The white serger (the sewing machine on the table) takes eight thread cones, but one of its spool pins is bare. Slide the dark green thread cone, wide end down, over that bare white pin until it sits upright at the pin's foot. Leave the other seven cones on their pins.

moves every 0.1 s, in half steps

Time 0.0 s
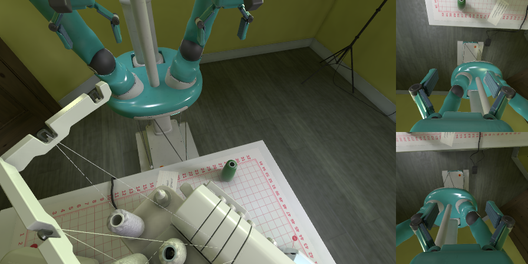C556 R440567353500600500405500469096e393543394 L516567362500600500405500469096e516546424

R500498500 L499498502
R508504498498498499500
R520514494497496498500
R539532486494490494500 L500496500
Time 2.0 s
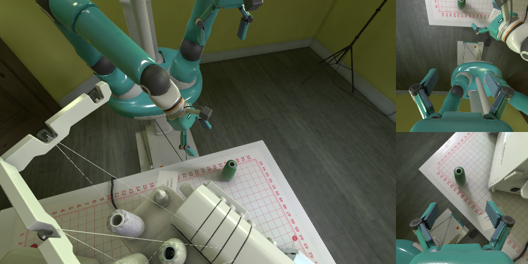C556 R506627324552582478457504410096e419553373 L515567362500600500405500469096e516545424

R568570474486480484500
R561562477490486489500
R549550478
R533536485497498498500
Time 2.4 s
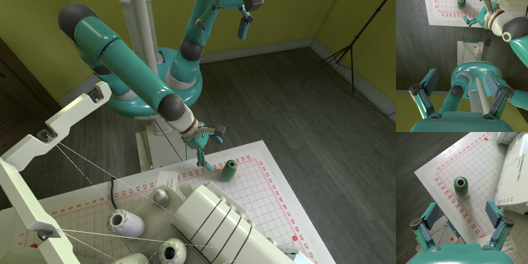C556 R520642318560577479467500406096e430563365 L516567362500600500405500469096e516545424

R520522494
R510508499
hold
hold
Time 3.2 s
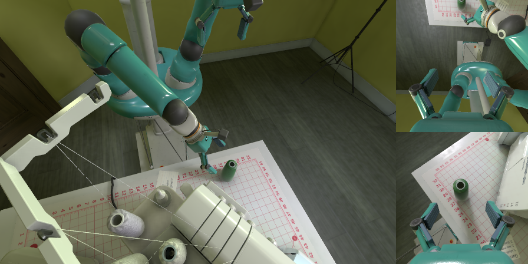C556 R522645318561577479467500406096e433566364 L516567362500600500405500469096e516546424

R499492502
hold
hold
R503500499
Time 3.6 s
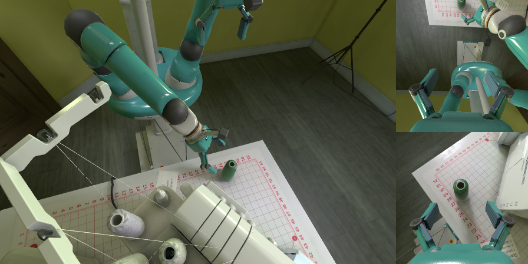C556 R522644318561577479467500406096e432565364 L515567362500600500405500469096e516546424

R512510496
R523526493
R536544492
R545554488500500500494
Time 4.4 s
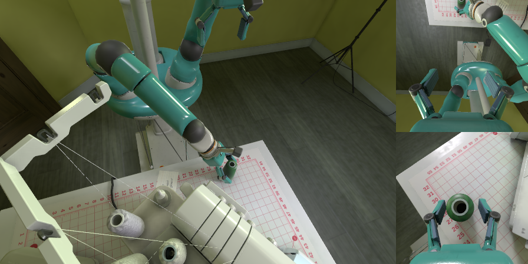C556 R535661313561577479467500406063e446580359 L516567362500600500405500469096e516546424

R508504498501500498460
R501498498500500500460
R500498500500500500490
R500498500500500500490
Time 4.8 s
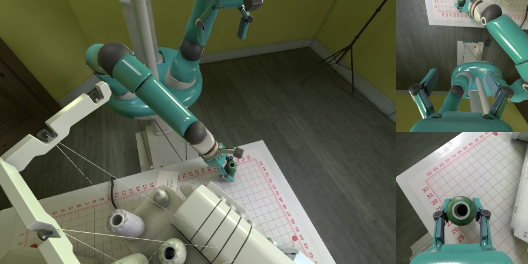C556 R535661313561577479467500405046e446582358 L515567362500600500405500469096e516546424

R499498502500500500490
hold
hold
hold
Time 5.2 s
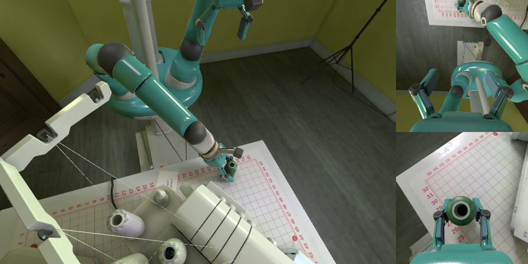C556 R535661313561576479467500405046e446582358 L516567362500600500405500469096e516546424

R501480503
R500458504
R493424503498504499500
R483402501500508500500
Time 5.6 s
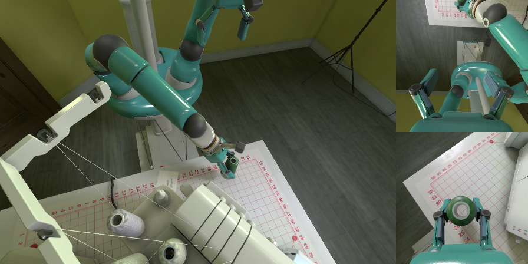C556 R535651313561576478466500406046e444578360 L516567362500600500405500469096e516546424

R473390498500514500500
R467392496499518502500
R459396494499520502500
R455398493500522500500
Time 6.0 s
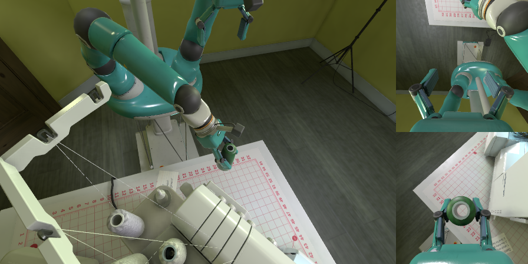C556 R527629312557576470453500411046e437566366 L516567362500600500405500469096e516546424

R449400492500524500500
R445404490500524500500
R445406487500524500500
R442408483500526500500
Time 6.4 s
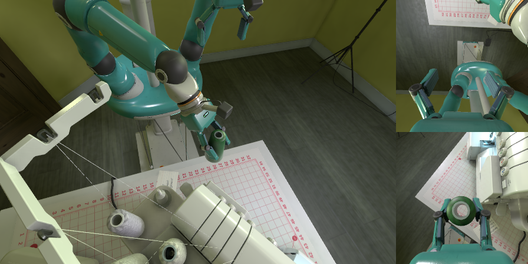C556 R515609309551576460438500421046e427557372 L515567362500600500405500469096e516546424

R438412476500526500500
R433416468502526501500
R430420457502524501500
R429426451499524502500
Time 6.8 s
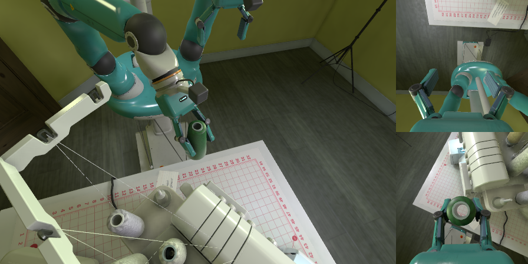C556 R501592302543577452425501434046e421553375 L515567362500600500405500469096e516546424

R427436443499522502500
R428448434500520500500
R439466427500518500500
R452482428499514502500
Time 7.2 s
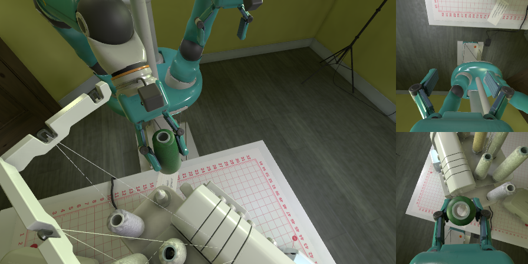C556 R487583287535577447416500445046e419555371 L515567362500600500405500469096e516546424

R469494436497508501500
R479500450
R486500466
R491498480
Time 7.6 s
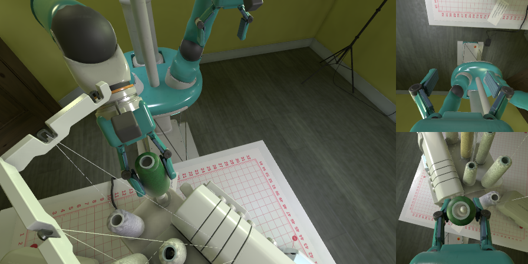C556 R482584277534577445415500447046e421560364 L515567362500600500405500469096e516546424

R495498492
hold
hold
hold
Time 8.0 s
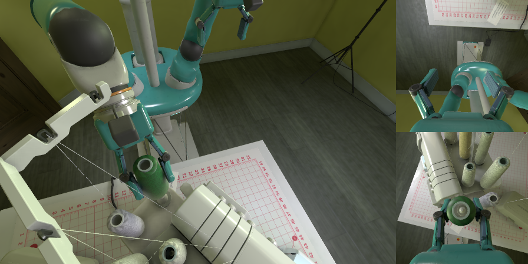C556 R482584277534576445415500447046e421561364 L515567362500600500405500469096e516546424

R501514503
R502534501
R502548501
R501550503
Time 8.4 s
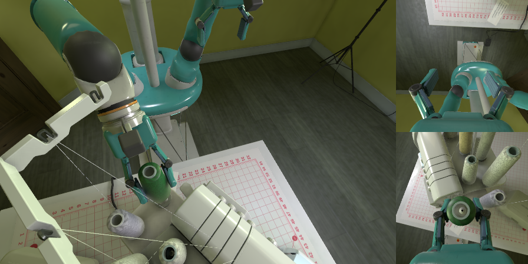C556 R483592277534576445415500447046e419560364 L515567362500600500405500469096e516546424

R501548503
R501542503
R499538502
R500536500
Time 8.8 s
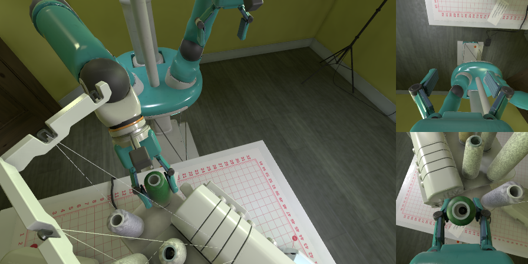C556 R483602277534576445415500447046e417559364 L516567362500600500405500469096e516546424

R500528500
R499520502
R499508502
hold
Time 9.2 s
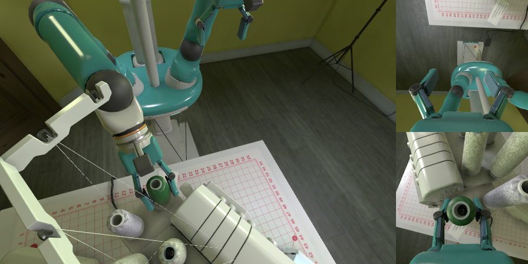C556 R483606276534576445415500447046e417560364 L515567362500600500405500469096e516546424

hold
R499496502500500500515
hold
hold
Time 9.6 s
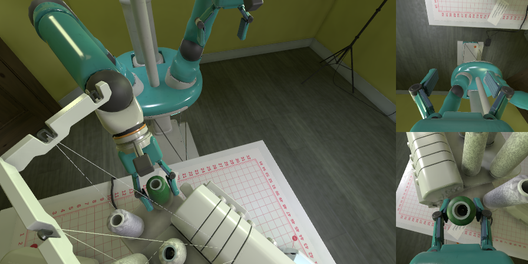C556 R483606276534576445415500447053e417560364 L515567362500600500405500469096e516546424

hold
hold
hold
R500494504
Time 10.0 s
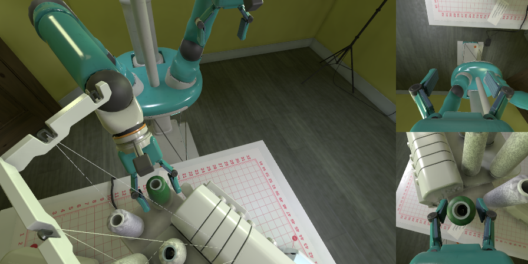C556 R483606276534576445415500447061e417560364 L516567362500600500405500469096e516546424

R495486511
R489472521
R481454535500500500504
R473436547500500500533
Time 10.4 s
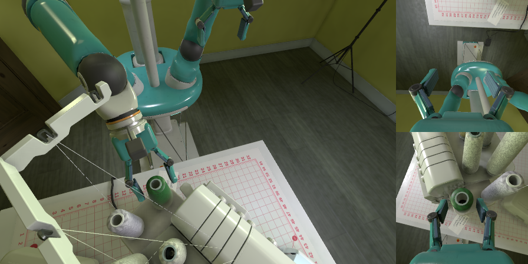C556 R480600282534576445415500447065e414556367 L516567362500600500405500469096e516546424

R471428550
R471432548502500501527
R477446537
R484462526
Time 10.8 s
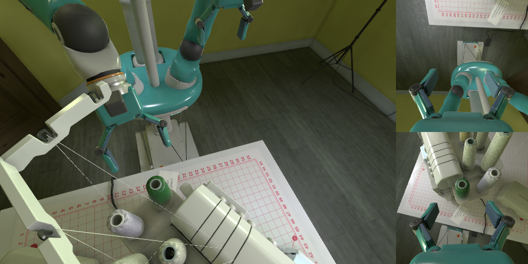C556 R474587291534577445415500447096e407550375 L515567362500600500405500469096e516546424

R493480512
hold
hold
hold
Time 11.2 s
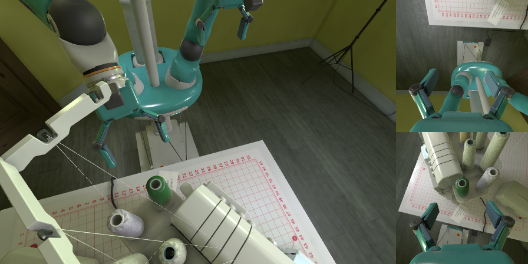C556 R474586291534577446415500447096e406550376 L516567362500600500405500469096e516546424

R499496502
hold
hold
hold
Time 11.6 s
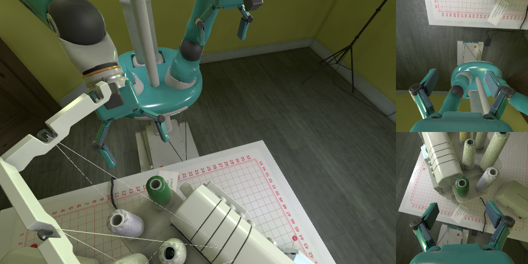C556 R474586292534577446415500447096e406550376 L515567362500600500405500469096e516546424

hold
hold
hold
hold
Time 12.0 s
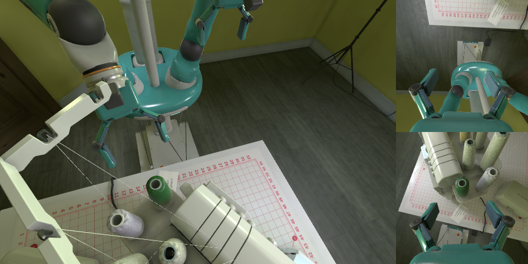C556 R474586292534577446415500447096e406550376 L515567362500600500405500469096e516546424

hold
hold
hold
hold
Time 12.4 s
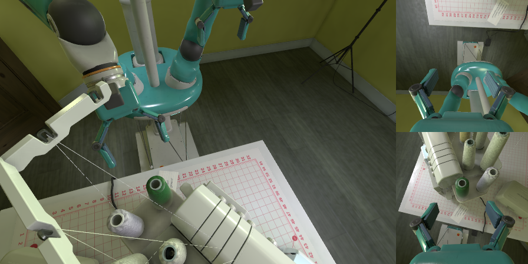C556 R474586292534577446415500447096e406550376 L515567362500600500405500469096e516546424

done
